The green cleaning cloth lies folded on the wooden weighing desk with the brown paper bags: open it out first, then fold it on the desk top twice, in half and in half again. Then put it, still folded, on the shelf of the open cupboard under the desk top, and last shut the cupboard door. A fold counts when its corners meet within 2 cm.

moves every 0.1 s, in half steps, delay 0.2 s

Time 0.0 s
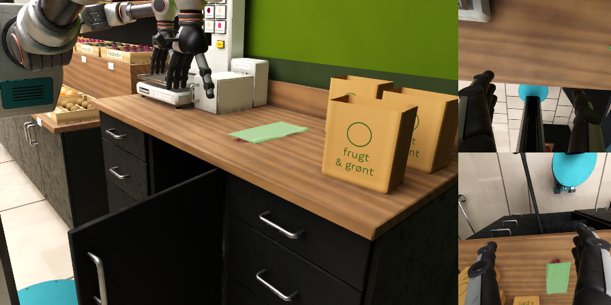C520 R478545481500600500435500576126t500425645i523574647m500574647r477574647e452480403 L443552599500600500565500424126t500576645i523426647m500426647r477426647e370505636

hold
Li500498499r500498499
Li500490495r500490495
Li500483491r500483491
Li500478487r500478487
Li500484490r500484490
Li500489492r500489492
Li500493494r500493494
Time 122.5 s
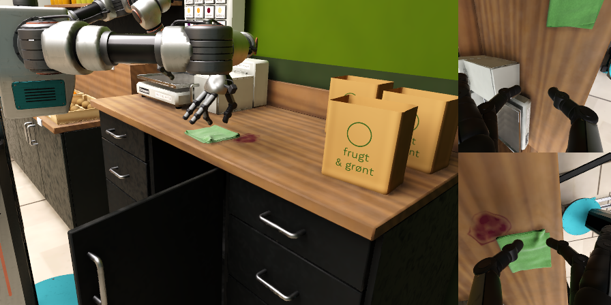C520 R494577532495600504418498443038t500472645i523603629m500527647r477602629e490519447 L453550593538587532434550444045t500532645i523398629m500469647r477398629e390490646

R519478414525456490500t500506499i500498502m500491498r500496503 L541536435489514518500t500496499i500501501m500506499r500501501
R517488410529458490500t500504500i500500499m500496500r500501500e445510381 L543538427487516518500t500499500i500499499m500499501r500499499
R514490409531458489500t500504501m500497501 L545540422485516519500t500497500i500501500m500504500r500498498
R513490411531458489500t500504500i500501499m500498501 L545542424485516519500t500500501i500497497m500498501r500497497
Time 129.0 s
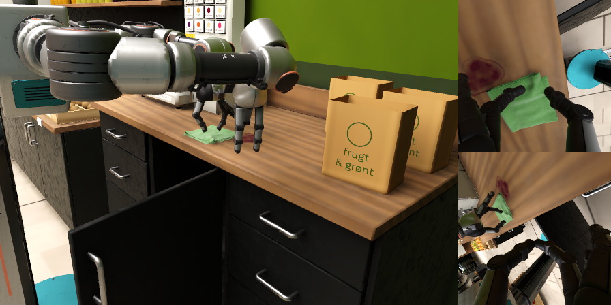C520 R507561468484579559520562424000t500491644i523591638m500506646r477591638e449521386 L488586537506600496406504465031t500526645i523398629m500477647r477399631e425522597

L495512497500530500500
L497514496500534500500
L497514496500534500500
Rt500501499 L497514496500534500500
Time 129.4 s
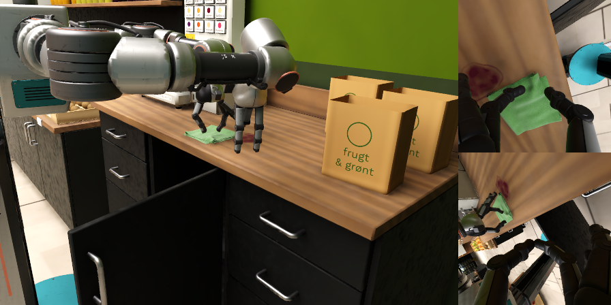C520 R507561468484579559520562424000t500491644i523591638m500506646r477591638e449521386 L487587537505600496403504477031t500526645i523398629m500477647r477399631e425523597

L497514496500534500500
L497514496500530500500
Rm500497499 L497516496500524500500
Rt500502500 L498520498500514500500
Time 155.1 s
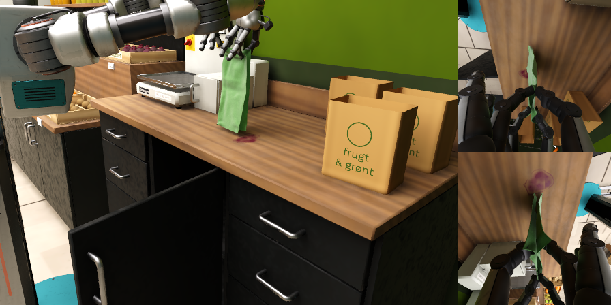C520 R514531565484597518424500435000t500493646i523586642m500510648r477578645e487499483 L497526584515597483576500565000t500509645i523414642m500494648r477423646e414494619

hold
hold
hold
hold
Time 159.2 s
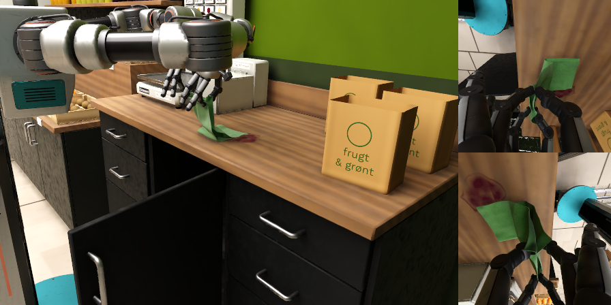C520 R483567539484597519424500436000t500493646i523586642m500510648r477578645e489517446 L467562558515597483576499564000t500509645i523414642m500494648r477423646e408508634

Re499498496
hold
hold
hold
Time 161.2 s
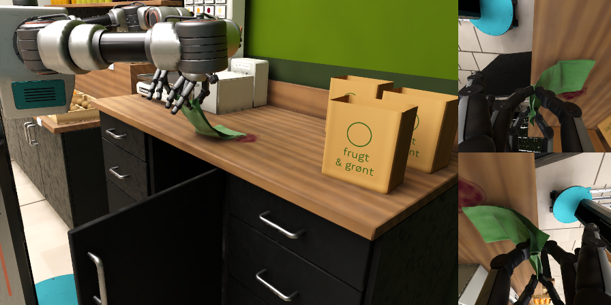C520 R473566530484597519424500436000t500493646i523587642m500510648r477578645e487517438 L457562549515597483576499564000t500509645i523414642m500494648r477423646e409505632

hold
hold
hold
hold
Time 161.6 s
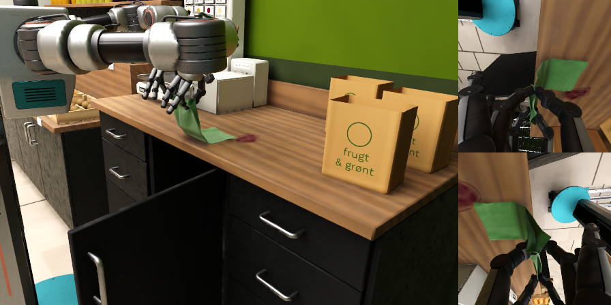C520 R471566529484597518424500435000t500493646i523587642m500510648r477578645e486517435 L455562548515597483576500564000t500509645i523414642m500494648r477423646e409505632

hold
hold
R516504512498500500500 L519504515498500502500
R532508523498498502500 L539508528
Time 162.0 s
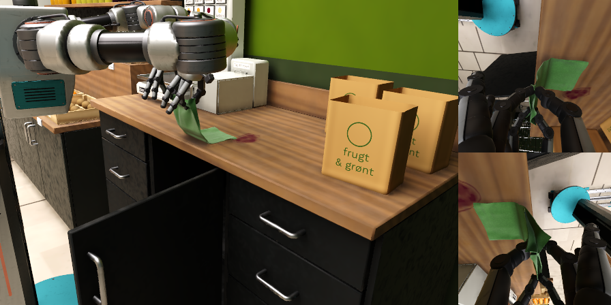C520 R471566528484597518424500435000t500493646i523587642m500510648r477578645e486517435 L455561547515597483577500564000t500509645i523414642m500494648r477423646e409505632

R542512534498498502500 L550514539496500503500
R546516535496500503500 L553520540497502505500
R546522533495498505500 L551526541495502507500
R541526532493498509500e510506549 L550532537491502509500
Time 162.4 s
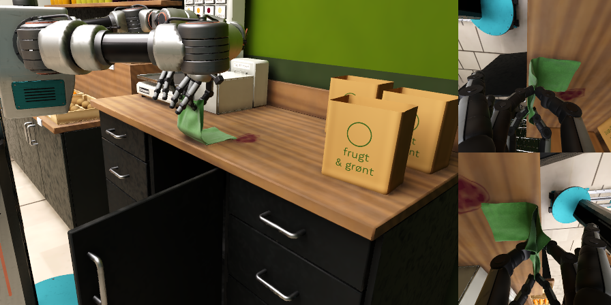C520 R478568534482597517424497435000t500493646i523587642m500510648r477578645e488518440 L463564554512597481577503564000t500509645i523414642m500494648r477423646e409508633

R539532530491498509500 L548538535489504510500
R541538528491496509500 L548542535491504509500
R536542527490496512500 L546544533490502512500
R534544525490496512500 L541548530490502512500
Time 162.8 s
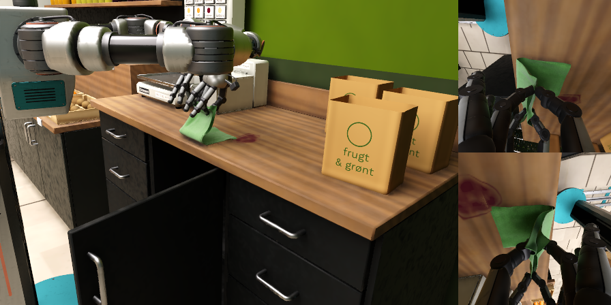C520 R487575541475596510426487434000t500493646i523587642m500510648r477578645e490520451 L474571562504597474578513561000t500509645i523414642m500494648r477423646e410517633

R532546523488496512500 L539552528490504512500
R530546522488496512500 L535554529490504512500
R525542518491496509500 L530552526491502509500
R519536515495498507500 L525546518495502507500
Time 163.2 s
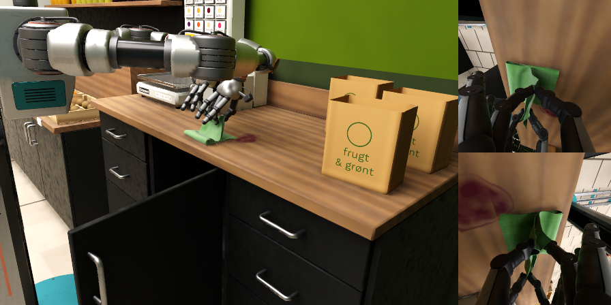C520 R495585546464593500431474433000t500493646i523587642m500510648r477578645e491525465 L483582569493594466578527557000t500509645i523414642m500494648r477423646e413526628

R514530510496500503500 L518536511496502503500
R509520507496500501500 L513526508498500500500
R505510503 L505514505
L500504502
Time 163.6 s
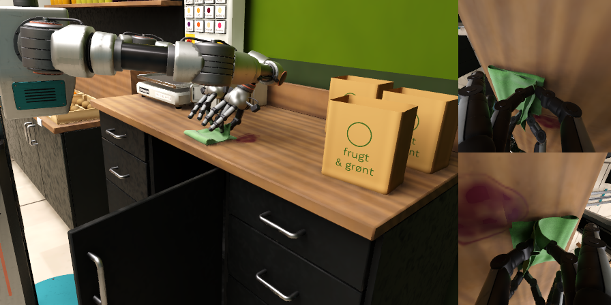C520 R499592549459591496433467433000t500493646i523587642m500510648r477578645e490530475 L488592573488591461577533554000t500509645i523414642m500494648r477423646e416534621

R500500500
hold
hold
hold
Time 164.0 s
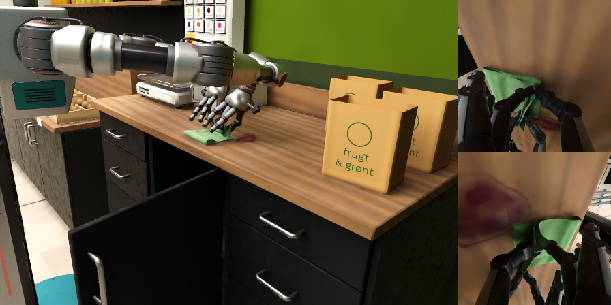C520 R499593549459591495433466433000t500493646i523587642m500510648r477578645e490531477 L489593573488592462577533555000t500509645i523414642m500494648r477423646e417535620

R502500502 L502500502
R503500504t500513494i500503498m500480491 L505500503t500489495i500499499m500519490r500499499
R503500504t500506496i500504497m500487494r500506497 L505498503t500495497i500496497m500511493r500493496
R504500501t500494498i500511492m500500497r500513493 Lt500506499i500492494m500497497r500483490
Rt500485499m500510499r500519489 Lt500513500i500489492m500486499r500481489
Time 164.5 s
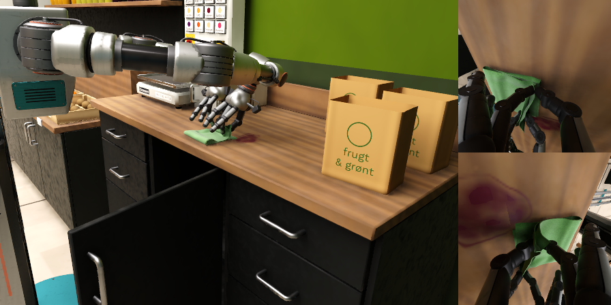C520 R500593550459591495433467433000t500493646i523587642m500510648r477578645e490531477 L489593573488592462577533555000t500509645i523414642m500494648r477423645e417535620

R500498500t500484499i500516487m500512499 Lt500514501i500488491m500485500r500486491
Ri500511491m500512501r500511492 Lt500512501i500490492m500486501r500489491
R502500502502500500500t500493500m500506500r500509493 L502500502502500500500t500506500m500494500r500493494
R506504501509502491500m500502500r500506495 L504500501507498493500t500502500m500498500
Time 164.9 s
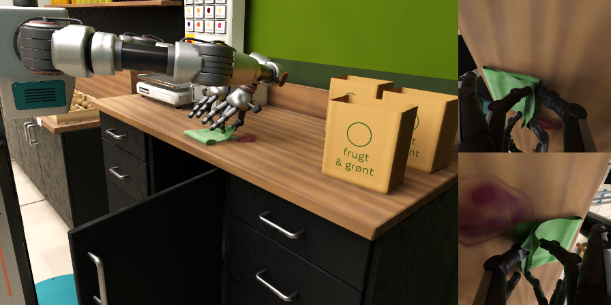C520 R500593550459591495433467433014t500484645i523595635m500516646r477594636e490531478 L489593574488592462577533555015t500517644i523404635m500485646r477405635e417534619

R510506500515506481500 L506502501514496484500
R512504502519506479500 L506504501517494479500
R515504504519506479500 L509506503517492479500
R522504509516506483500 L515504508515494481500
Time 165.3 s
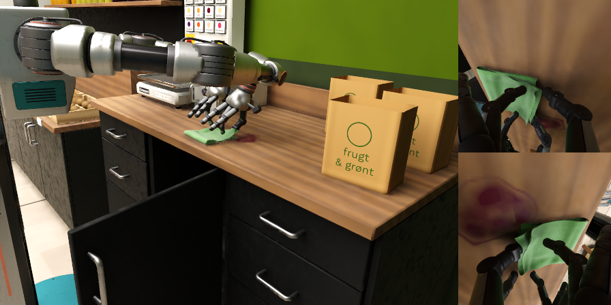C520 R502594551466594502430476433027t500477645i523603629m500522646r477602630e491530473 L491593574494594467578525558026t500523645i523398629m500479646r477398629e416533622

R528502510510506488500 L523504515512496486500
R530502514507504491500 L525504516509498491500
R531502516505502493500 L525502516505498493500
R529502518 L521496517
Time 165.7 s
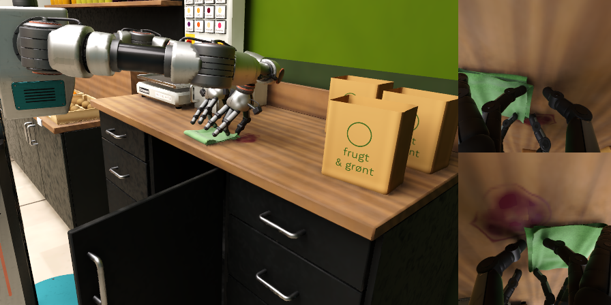C520 R506594552479597514425493434027t500477645i523603629m500522646r477602629e491530467 L494594576509597478577507563026t500523645i523398629m500479647r477398629e415530625

R529500516 L515490516
R522490513 L508480511
R511482508 L501472506
R504474501 L495470505
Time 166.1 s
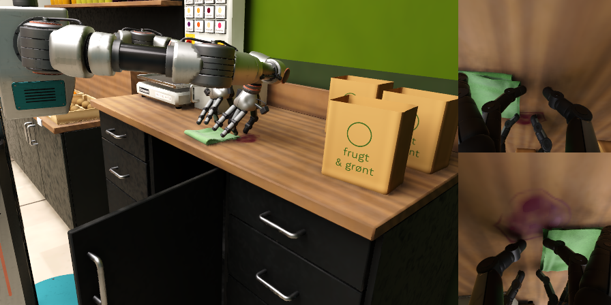C520 R513594556481597516424496435027t500477645i523603629m500522646r477602629e491530471 L499593580512597480577504564026t500523645i523398629m500479647r477398629e416529623

R497468496 L495470505
R495464497 L497468505
R498468498 L497472505
R500482498 L496484503
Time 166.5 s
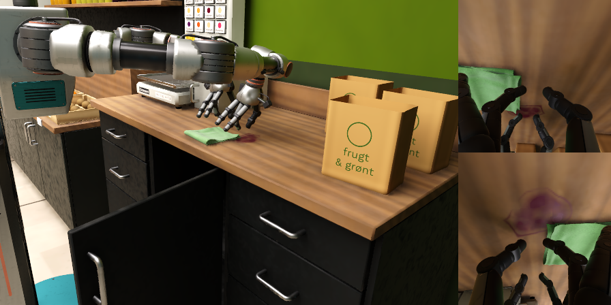C520 R515589557482597516424496435027t500477645i523603629m500522646r477602629e491528472 L498587581512597480577503564026t500523645i523398629m500479647r477398629e415526625

hold
hold
hold
R490508487497500494500 L481486507500514500500t500502500m500498500
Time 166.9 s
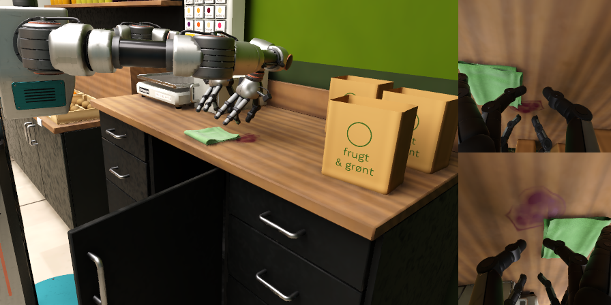C520 R514585556482597516424496435027t500477645i523603629m500522646r477602629e491525471 L498583582512597480577503564026t500523645i523398629m500479647r477398629e415523626

R482516474492500489500 L460470516500528500500t500503500m500497500
R482520474490500485500 L443456525500540498500t500506500m500494500
R489526479490500487500 L430448529498548498500t500503500m500498500
R498532490493500491500 L426446532500556500500t500507500m500493500
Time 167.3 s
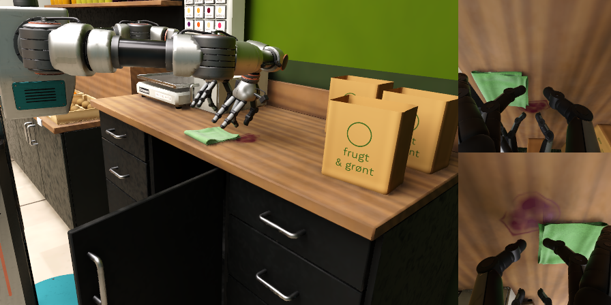C520 R512587553487598512424498435027t500477645i523603629m500522646r477602629e491525468 L492578584510597479585503552030t500524645i523398629m500477647r477398629e412522630

R506532499 L430450529502562500500t500506500
R509526503 L443460523506566499500
R507518503 L454468517512568498500
R504510501 L459474512514570496500
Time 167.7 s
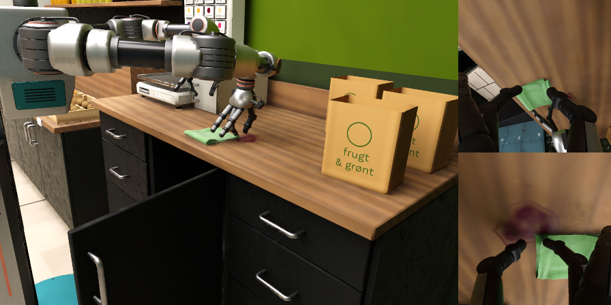C520 R512594551493599508424500435027t500477645i523603629m500522646r477602629e491526467 L476567590502597477599500510042t500531645i523398629m500470647r477398629e403517642

R500500500 L461478512514570496500
R500490500 L462478514514568496500
R500478500t500496500m500504500e502480502 L464478514514568496500
R490472500498500498500t500491500m500509500 L465478511514568496500e487472508
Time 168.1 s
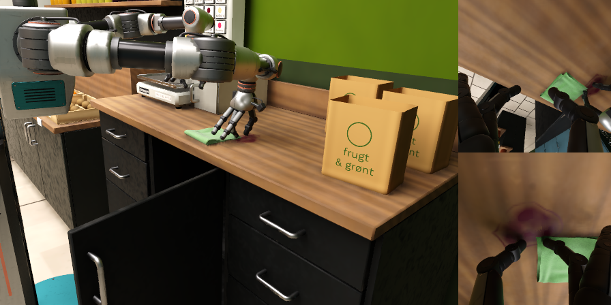C520 R513595551493599508424500435027t500477645i523603629m500521646r477602629e491527468 L467561593497599488591498458045t500532645i523398629m500469647r477398629e400512644

R476472500t500485500m500514500 L465478507516568496500e485468508
R464480500498498498500t500484500m500516500 L470480505517568495500
R456492501495498497500 L478484501520568497500
R452494501495498497500 L486486498524566496500
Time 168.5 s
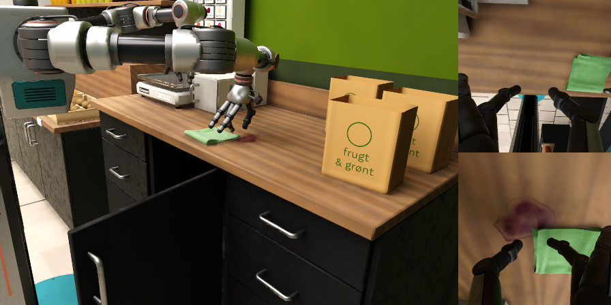C520 R509589551494600507424500435045t500468645i523603629m500531646r477602629e491522468 L459557596498600501556502417046t500533645i523398629m500469647r477398629e396506647

R450494502496498499500 L491490493526564496500
R449496500496498499500 L493490491526564496500
R449496500495498497500 L491490491526564496500
R454494501495498497500 L491490493526564496500
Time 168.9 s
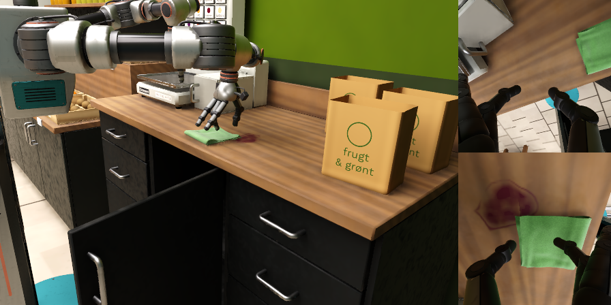C520 R498588551496600504425500434063t500459645i523603629m500540646r477602629e491520467 L456554596507598519508518402046t500533645i523398629m500469647r477398629e396501646

R458494502496498499500 L491490495524562496500
R464496502496498499500 L493492495522558497500
R472498500 L493492495522554497500
R486498498498500500500 L493494495518546497500
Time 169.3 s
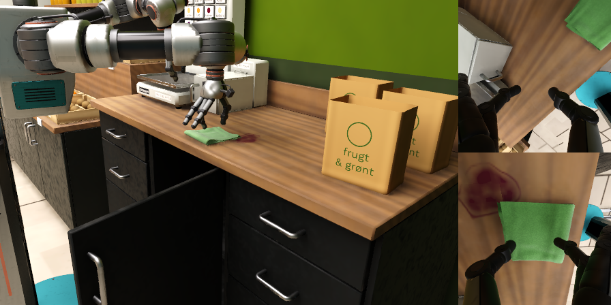C520 R488587551499600501426500433063t500459645i523603629m500540646r477602629e491518469 L455551595522593530463537415046t500533645i523398629m500469647r477398629e395496645

R496500499 L495494497514538498500
L496496499512530498500
L498498498510522498500
L498498498504512499500
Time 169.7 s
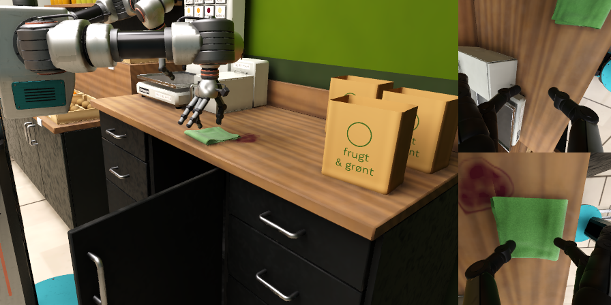C520 R485586551500600499426499433064t500459645i523603629m500540646r477602629e491517469 L454550594535588532438548438046t500533645i523398629m500469647r477398629e392493646

hold
hold
hold
R500514500
R500530500
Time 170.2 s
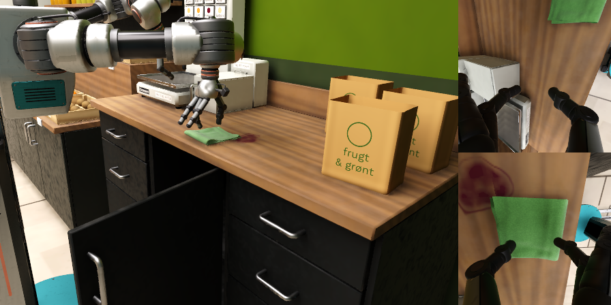C520 R485587551499600499426499433064t500459645i523603629m500540646r477602629e491517470 L453549593538587532434550444046t500533645i523398629m500469647r477398629e391493647

R500534502
R500532502
R500526500
R500518500
